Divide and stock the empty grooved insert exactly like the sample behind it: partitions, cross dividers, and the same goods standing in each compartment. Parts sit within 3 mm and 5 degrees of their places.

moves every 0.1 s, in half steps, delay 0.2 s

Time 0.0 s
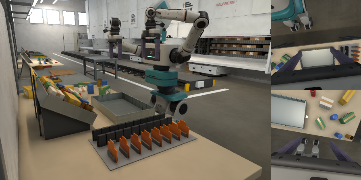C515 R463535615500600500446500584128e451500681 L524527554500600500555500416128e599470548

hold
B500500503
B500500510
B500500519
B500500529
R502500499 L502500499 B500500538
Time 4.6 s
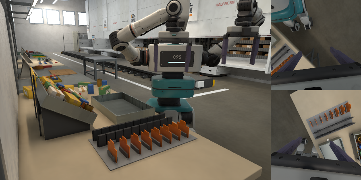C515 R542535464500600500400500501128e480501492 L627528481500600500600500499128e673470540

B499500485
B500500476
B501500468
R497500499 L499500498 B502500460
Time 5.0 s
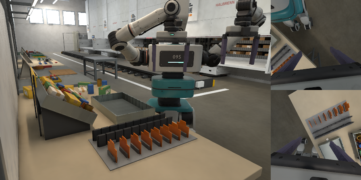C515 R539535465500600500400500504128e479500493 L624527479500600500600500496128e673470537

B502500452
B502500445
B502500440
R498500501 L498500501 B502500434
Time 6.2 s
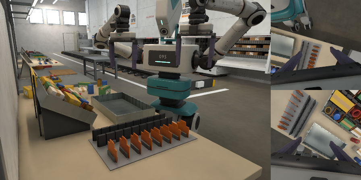C515 R483535495500600500419500559128e449501549 L561527459500600500581500441128e636470482

B502500425
B502500429
B502500434
B501500440
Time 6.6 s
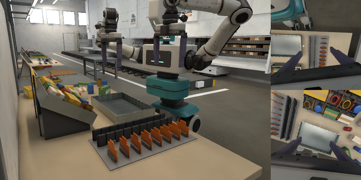C515 R467535515500600500435500576128e446501577 L535527462500600500565500424128e612470467

B501500446
R502500499 B501500452
B501500459
B501500467
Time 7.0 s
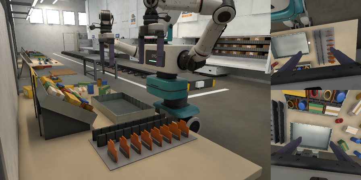C515 R458535533500600500450500587128e449501598 L516527469500600500550500413128e592470459

L502500499 B501500476
B501500485
R501500497 L503500498 B500500493
L502500499
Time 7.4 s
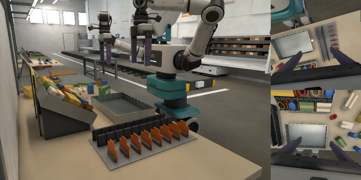C515 R455535543500600500458500591128e453501609 L506527473500600500542500409128e580470456

hold
hold
hold
hold
L502500496500498500500
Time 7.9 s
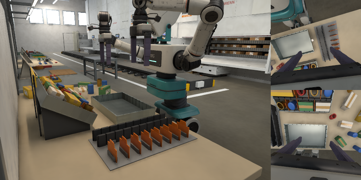C515 R455535543500600500459500591128e453501610 L506527473500600500541500409128e579470456

L506498487498496501500
L513498475499492503500
L519498467499490503500e529506498
L524498459498486504500e538506500
L528498451498484504500e542512495
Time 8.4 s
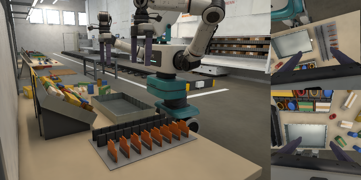C515 R455535543500600500459500591128e453501610 L507527471499600499544500410128e581471455

L534502445499482506500e548518493
L541506441499480506500e554524492
L547512440500478504500e556530491
L549518443502478503500e556534491
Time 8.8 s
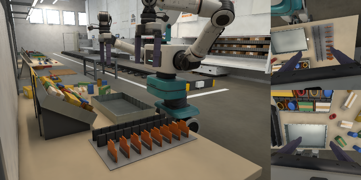C515 R455535543500600500459500591128e453501610 L515527458495600498556502417128e594476453

L551526446503478505500e556544488
L551534449505480504500e554550488
L548542456507482503500e547556485
L542550466508484502500e541562483
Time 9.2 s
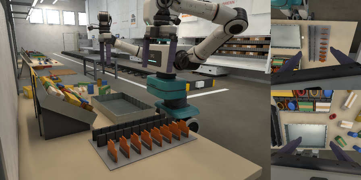C515 R455535543500600500459500591128e453501610 L524531447491600499568506427128e603483451

L534558476511488503500e532566483
L524562485512492500500e523568481
L513564494512496500500e509568477
L502566503509500499500e502570477
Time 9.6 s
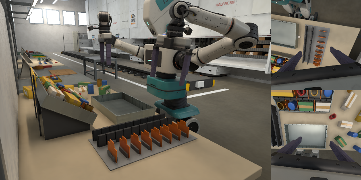C515 R455535543500600500459500591128e453501610 L534542440487599506576513436128e613497447

L493564511508504497500e488570474
L483560518508508497500e478566473
L476554522505512497500e471560473
L470548528502516496500e461552472
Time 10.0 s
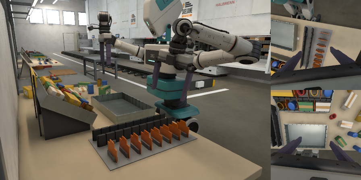C515 R455535543500600500459500591128e453501610 L534556440488598514576518438128e613513442

L467542530498516497500e457540477
L466536529496516498500e454534479
Re501500502 L466528529495518496500e452526480
L467522526493518497500e452516483
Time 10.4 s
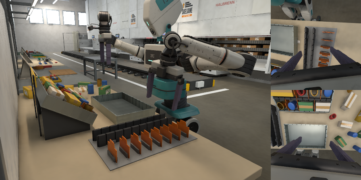C515 R455535543500600500459500591128e453500610 L527568447492598516568517429128e603526436

L466518524489520497500e449508483
Re500498500 L472514523488518496500e455502488
L477510517489514497500e460500490
L480506513490512499500e467498492
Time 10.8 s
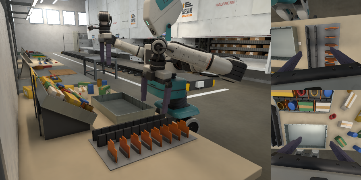C515 R455535543500600500459500591128e453500610 L521573451496599512559512420128e594528433

Re501498502 L482504509492510498500e471492495
L486502509492508498500e473492498
L490500506492508498500e483496499
L493500504494506499500e488496500
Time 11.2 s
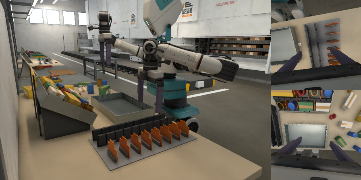C515 R455535543500600500459500591128e453500611 L516574454499600504551504414128e586527431

L496500500e496496500
hold
L500500500
hold
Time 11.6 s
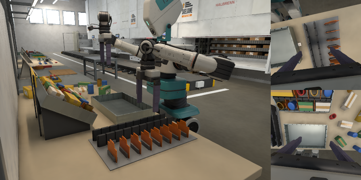C515 R455535543500600500459500591128e454500611 L515574455500600500548500412128e583526431

hold
R494506513 L487506501500500500460
R489512531500502500500e500494540 L471514502500498500460
R479520556500510500500e505480572 L448526504500496500460
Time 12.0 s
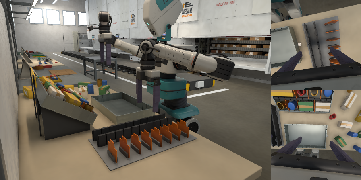C515 R455535543500600500459500591128e454500611 L514574455500600500548500412128e583526431

R471526577500516500500e512476594 L432536505498494501500
R467532587500520500500e520480603 L441540504498494501460
R467532590500524500500e525486600 L459538502498496501460
R468532591500524500500e523504592 L479528501499498503460
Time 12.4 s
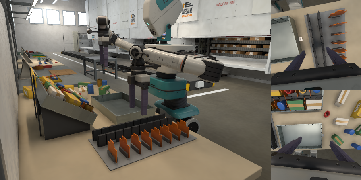C515 R450540557500600500467500594128e455497625 L502581456500600500551500414085e573528431

R466532592500524500500e517524584 L494518502501500502475
R464534593502524499500e519532578 L500510500
R464534593502524499500
R466532592500524500500 L502502499
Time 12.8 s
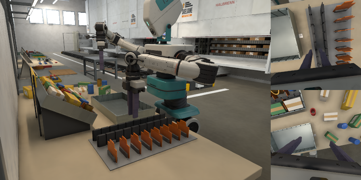C515 R442547577500600500485500599128e460498646 L499587457500600500552500414031e568530431

R466532592500522500500
R467532590502520499500 L500500500
R468530581503518501500
R476524560503512501500
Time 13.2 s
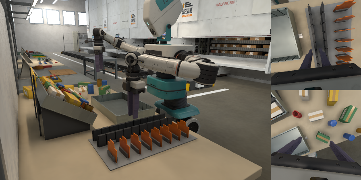C515 R435555598500600499502501600128e465507662 L499587456500600500552500414031e569530431

R486516537
R493506519
R499502506
hold
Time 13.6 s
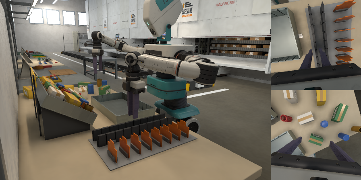C515 R430559610500600500510500600128e470512670 L499587456500600500552500414031e569530431

hold
L500512500
L499526498
L500542500
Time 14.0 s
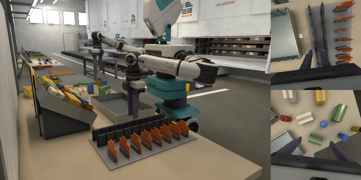C515 R430560610500600500510500600128e470512670 L499587456500600500552500414031e569530431

L500550500
L500540500
L499526498
hold
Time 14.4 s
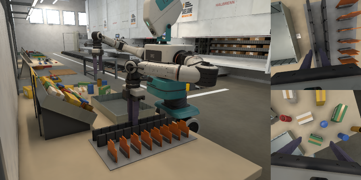C515 R430560610500600500510500600128e470512670 L499596456500600500552500414031e569533431

hold
L500500500
L500500500498500501468
hold
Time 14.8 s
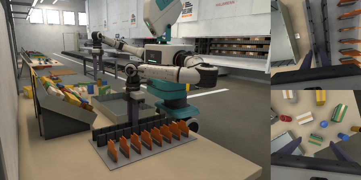C515 R430560610500600500510500600128e470512670 L499599456500600500552500414031e569534431

L500500500500500500500
hold
hold
hold
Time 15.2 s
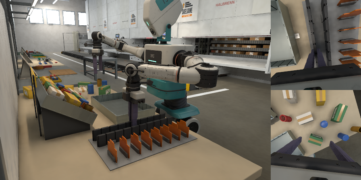C515 R430560610500600500510500600128e470512670 L499599456500600500552500414010e570534431

L500492500
L500476500
L498452501
L498426501
L501408502
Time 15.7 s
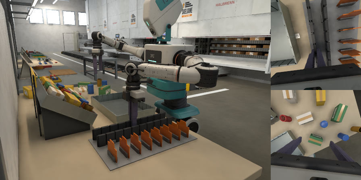C515 R430560610500600500510500600128e470512670 L499595456500600500552500414010e569532431

Re500500500 L501396502e486462500
L496394512500502500500
L486400530500504500500e458454508
L482418542499514498500e457444511
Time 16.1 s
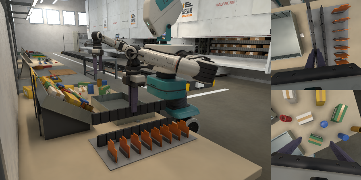C515 R430559610500600500510499600128e470512670 L499577456499600500552500414010e567527431

L481442545499528498500e465442512
L481464545500536500500e471452514
L480474543501538502500e471464514
L480480543500538500500e472464515
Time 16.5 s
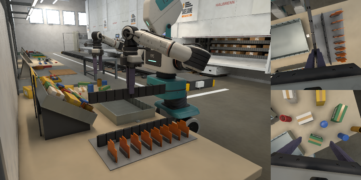C515 R430560610500600501510499600128e470512670 L495559465500600499541499409010e559516433

L481484545500538500500e472470515
L480486548501538502500
L480488548503538501500
L479490546500538500500
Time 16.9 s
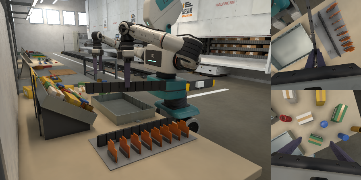C515 R430560610500600501510499600128e470512670 L491554474500600499513499401010e552508437

L478492547500538500500e464478522
L479494549500538500500e468472525
Re504494502 L479494549500538500500e466480524
L480496548501538502500
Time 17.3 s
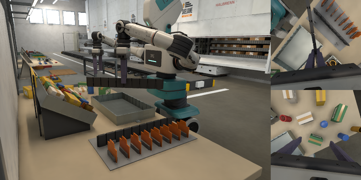C515 R430560610500600501510499600128e470512670 L486552485500600500483500401010e544505441

L480498548501538502500
L479500549500538500500
L479500549500538500500
L478502547501538502500
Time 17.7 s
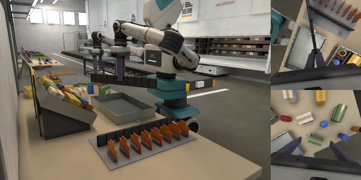C515 R430559610500600500510500600128e470512670 L482552496500600500455500411010e536502446

L478504547501536502500
L479508549500536500500
L479512549500538500500e465500534
L478524554500532500500e463506535
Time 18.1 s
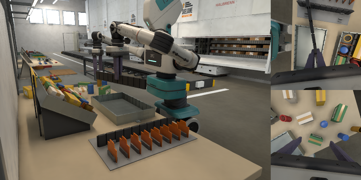C515 R430559610500600501510499600128e470512670 L477552506500600500431500428010e527503453

L473544562501522502500e457514541
L474570556501514502500
L485592536
L495598515
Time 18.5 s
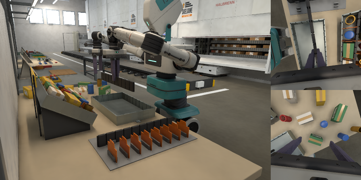C515 R430560610500600501510499600128e470512670 L471560521500600500415500447010e516506463

L499590503
L500566500
L500540500e499512498
L499520498
